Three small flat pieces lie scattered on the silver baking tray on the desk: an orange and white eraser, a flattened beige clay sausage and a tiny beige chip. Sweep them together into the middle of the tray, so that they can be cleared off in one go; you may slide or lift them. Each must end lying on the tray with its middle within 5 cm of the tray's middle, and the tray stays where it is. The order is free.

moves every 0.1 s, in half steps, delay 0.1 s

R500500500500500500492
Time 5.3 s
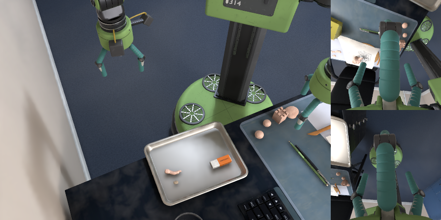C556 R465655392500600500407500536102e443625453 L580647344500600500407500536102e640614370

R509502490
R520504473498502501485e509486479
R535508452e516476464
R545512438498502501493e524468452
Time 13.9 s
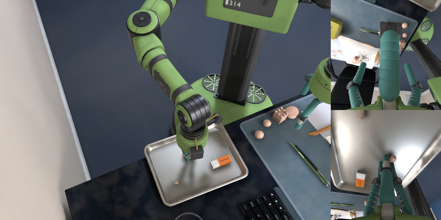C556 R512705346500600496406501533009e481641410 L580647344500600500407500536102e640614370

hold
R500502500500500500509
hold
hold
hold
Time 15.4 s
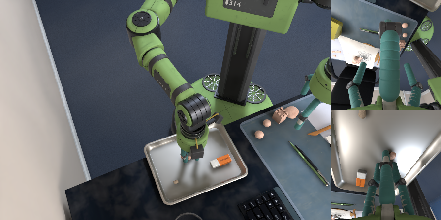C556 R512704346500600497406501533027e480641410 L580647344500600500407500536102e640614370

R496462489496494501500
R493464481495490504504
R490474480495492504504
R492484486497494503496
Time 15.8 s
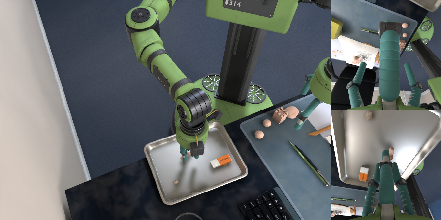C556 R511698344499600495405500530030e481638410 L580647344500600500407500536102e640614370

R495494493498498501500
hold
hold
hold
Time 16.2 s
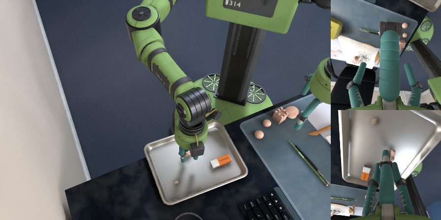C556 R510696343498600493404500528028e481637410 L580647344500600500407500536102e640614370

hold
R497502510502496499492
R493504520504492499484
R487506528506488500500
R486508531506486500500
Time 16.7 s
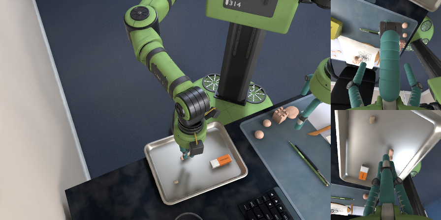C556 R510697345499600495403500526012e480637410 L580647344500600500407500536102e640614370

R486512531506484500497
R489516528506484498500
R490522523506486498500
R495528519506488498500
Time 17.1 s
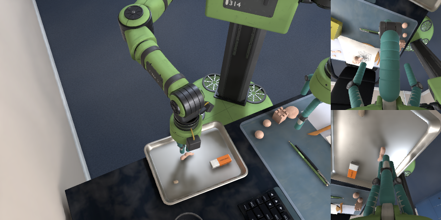C556 R507699350499600498401500517007e476638413 L580647344500600500407500536102e640614370

R497530514504490499500
R499528509502492499500
R500518504
hold
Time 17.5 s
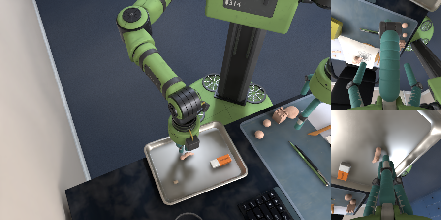C556 R507703352500600500401500512007e474641414 L580647344500600500407500536102e640614370

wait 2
R501502497
R503502492
R506500489
R508498486
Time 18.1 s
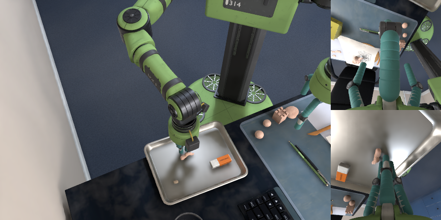C556 R507704352500600500401500511007e475642413 L580647344500600500407500536102e640614370

R506498487
R507500484
R507502484
R507500484
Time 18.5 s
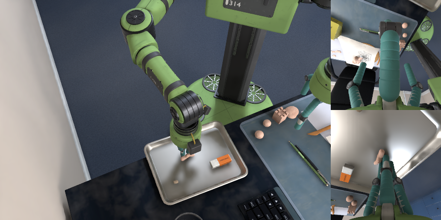C556 R508704350500600500401500511007e477642412 L580647344500600500407500536102e640614370

R507496484
R507492484
R505488485
R504486488
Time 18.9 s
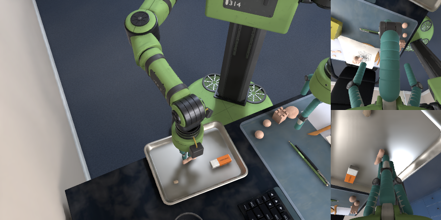C556 R509703347500600500401500511007e481641410 L580647344500600500407500536102e640614370

R503486490
R503486490
R503486490
R503486490
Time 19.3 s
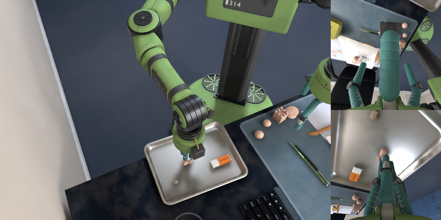C556 R510701345500600500401500511007e483640409 L580647344500600500407500536102e640614370

R502488493
R500490494
R499492496
hold
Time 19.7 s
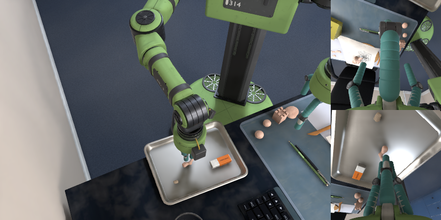C556 R510699344500600500401500511007e484639409 L580647344500600500407500536102e640614370

hold
hold
R493500488495498504500
R485500473488496507500
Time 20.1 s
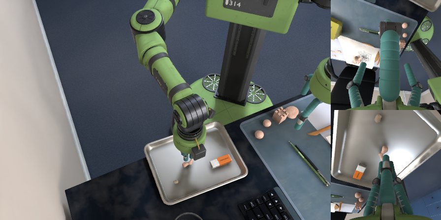C556 R510699343500600499401500511007e484639409 L580647344500600500407500536102e640614370

R475498458483492511500e507488495
R470498450479492512500
R466498445479492512500
R465498443479492512500
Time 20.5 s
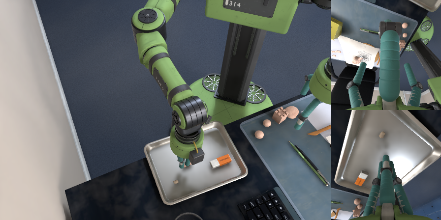C556 R506699337495599490400495508007e485638408 L580647344500600500407500536102e640615370

R468502444483494511500
R471510447485494510500
R475518452488496507500
R479524461491496505500
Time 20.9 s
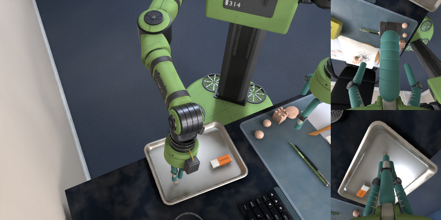C556 R501699328489597480401490505007e488638407 L580647344500600500407500536102e640615370

R485524472
R492524484
R497520493498500501500
R499516496
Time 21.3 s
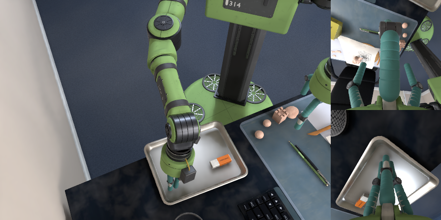C556 R498704323488597478401489503007e495641405 L580647344500600500407500536102e640615370

R499512498
R499508498
hold
hold
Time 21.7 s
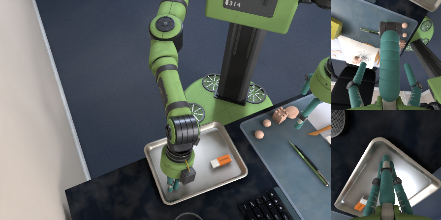C556 R498704323488597477401488504007e496641405 L580647344500600500407500536102e640615370

hold
R503506501500502500500
R504506505500504500500
R508506510500506500500
R511506513500506500500
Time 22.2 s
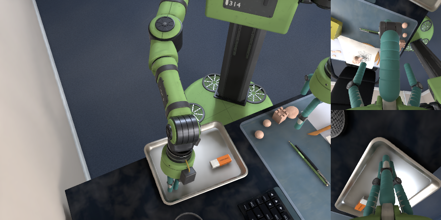C556 R498704323487596477401488505007e496641405 L580647344500600500407500536102e640615370

R514506514502506499500
R511506513502506499500
hold
hold
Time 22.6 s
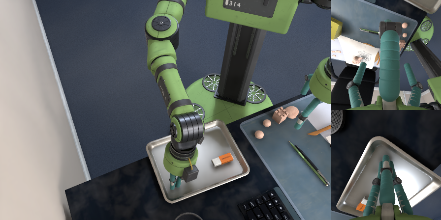C556 R500704325486596478401488508007e493641405 L580647344500600500407500536102e640615370

hold
hold
R499506498
R496506495
R493506492
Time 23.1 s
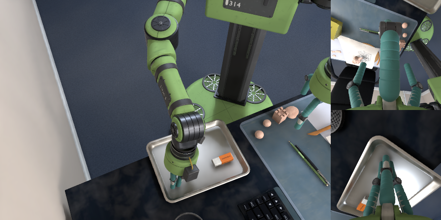C556 R500704325486597478401488509007e493641405 L580647344500600500407500536102e640615370

R489506489
R489508487
R489508489
hold
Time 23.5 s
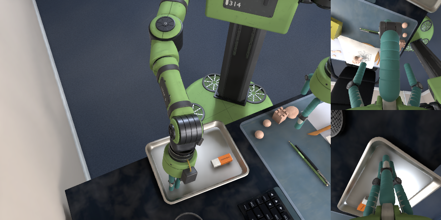C556 R499704324486597478401488509007e496641405 L580647344500600500407500536102e640615370

R494506496
R495504498
R495502498
R495500498
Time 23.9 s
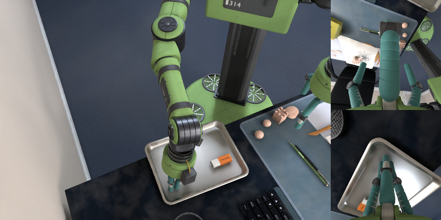C556 R499704323486597478401488509007e497642404 L580647344500600500407500536102e640615370

hold
hold
hold
hold
R503500501500502500500
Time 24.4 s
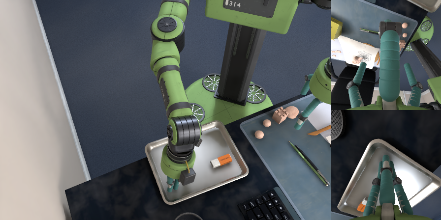C556 R498704323486597478401488509007e497641405 L580647344500600500407500536102e640615370

R506500504500504500500
R509500507
R511500511500506500500
R511500511500506500500
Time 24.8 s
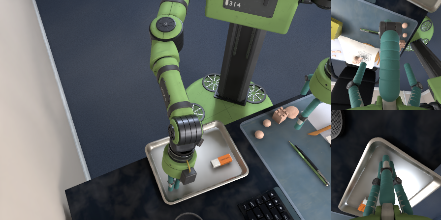C556 R499704324486597478401488511007e495641405 L580647344500600500407500536102e640615370

R513500512500508500500
R511500513500508500500
R511500513500508500500
R511500511
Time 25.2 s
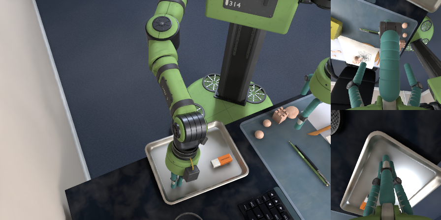C556 R501704326485597479402488515007e493641406 L580647344500600500407500536102e640615370

R510500509499504498500
hold
R503500503500502500500
hold
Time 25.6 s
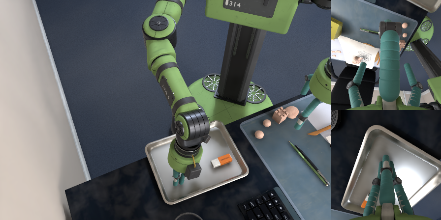C556 R502704327485597479402488517007e491641406 L580647344500600500407500536102e640615370

hold
hold
hold
hold
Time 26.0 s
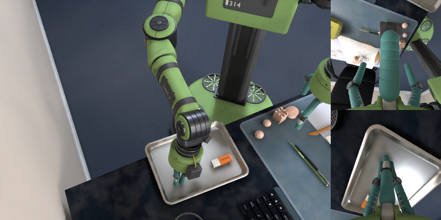C556 R503704327484597479402488518007e492641406 L580647344500600500407500536102e640615370

R503500503500504500500e500492500
R507500506500506500500
R512500508500510500500
R514500509500512500500
R514500509500514500500
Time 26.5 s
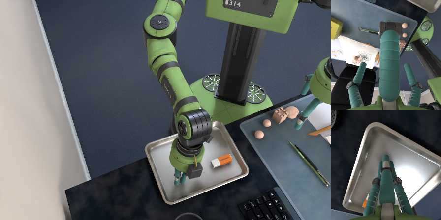C556 R504704328484597480403488520007e492640406 L580647344500600500407500536102e640614370

R517498511500516500500
R518498512500516500500
R520498514500514500500
R520500514500512500500
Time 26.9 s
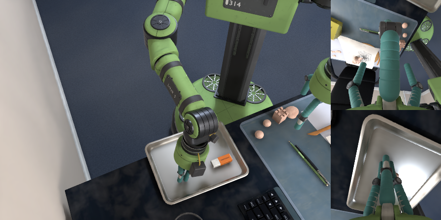C556 R507704330482596481405488530007e492640406 L580647344500600500407500536102e640614370

R520502514500512500500
R520502512500510500500
R520502512500510500500
R517500511
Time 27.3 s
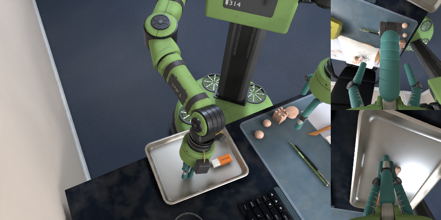C556 R510704332481596482407488536007e492640406 L580647344500600500407500536102e640614370

R517502511500506500500
R514502509
R512502508
R511500506
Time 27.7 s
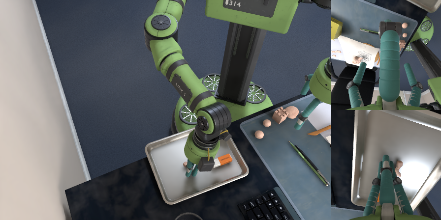C556 R512704334480596483409488539007e492640406 L580647344500600500407500536102e640614370

hold
R503500501
hold
hold
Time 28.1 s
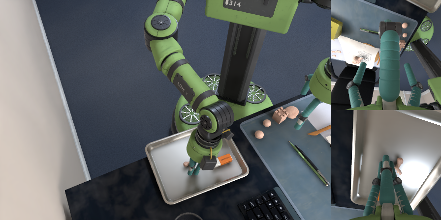C556 R513704334480596483409488539007e492640406 L580647344500600500407500536102e640614370

R497490499
R495480498
R497470499
R502470499
R503478501
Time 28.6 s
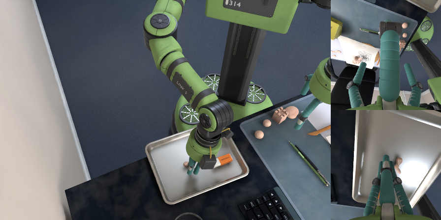C556 R513702334480596483409488539007e492639406 L580647344500600500407500536102e640614370

R503488501
hold
hold
hold
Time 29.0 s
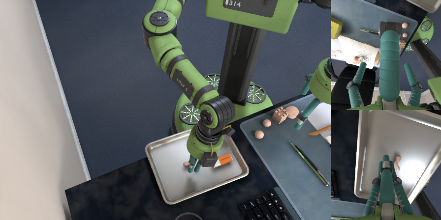C556 R513699334480596483409488539007e492638406 L580647344500600500407500536102e640614370

R511494502505496496508
R526488505510492492519
R544486509515486488500
R554488511516482487513
R561492515516480485500
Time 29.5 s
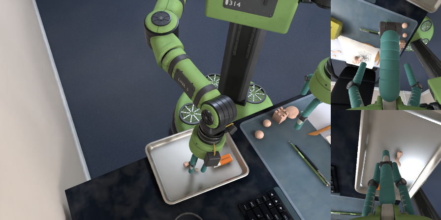C556 R517698335484598486407490535026e494637405 L580647344500600500407500536102e640614370

R562496517516480485507
R563502519516482485500
R558508518514484486500
R551514517513486489504
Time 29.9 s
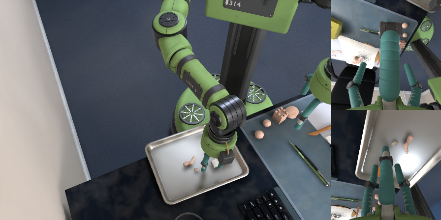C556 R527697338493600494403495523045e499638404 L580647344500600500407500536102e640614370

R543516516509490490500
R528512511506492493500
Re502498499
hold
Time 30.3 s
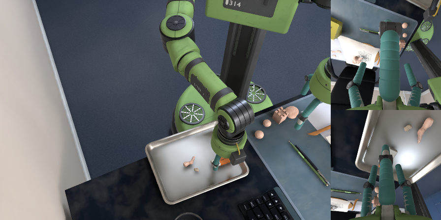C556 R534699340499600500401499517049e504639403 L580647344500600500407500536102e640614370

hold
hold
hold
R498506501
